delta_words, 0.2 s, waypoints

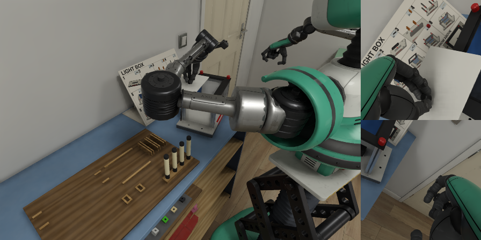R 464 413 1012, 0 100 0, -77 0 64, 30, tips 16 16 107, 16 78 108, 7 43 74, -10 40 66, -21 39 60. L 37 409 831, -7 100 0, 51 3 -86, 4, tips 16 -36 124, 24 -55 125, 7 -55 126, -10 -43 56, -22 -42 51. Base. Camera 1554, 0 60 80, 100 1 0

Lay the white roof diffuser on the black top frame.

R right 0 open 1t500500500i500500499m500500500r500500500l501500499 L right 27 away 26 tipleft 1 close 4t501478492i497509496m499512493r500501500l500500500 B500500500
